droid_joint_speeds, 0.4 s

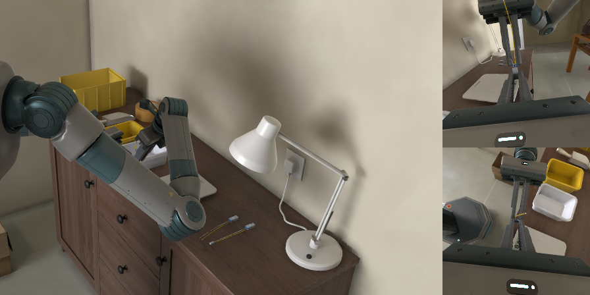R joints 0 48 13 127 77 -96 149, 454 -357 149, 26 46 -85, 87 -50 0, 12. L joints 50 -6 -71 58 -57 60 -88, 467 -334 113, -49 -85 -22, -87 50 0, 12. Torso joints 772. Camera -1080 -758 1114, 86 8 -50, 14 -99 8

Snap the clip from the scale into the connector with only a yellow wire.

[0.02, 0.03, 0.00, 0.01, 0.03, -0.03, 0.03, 1.00, 0.00, -0.01, 0.01, -0.01, 0.01, 0.01, -0.02, 1.00, 0.000]
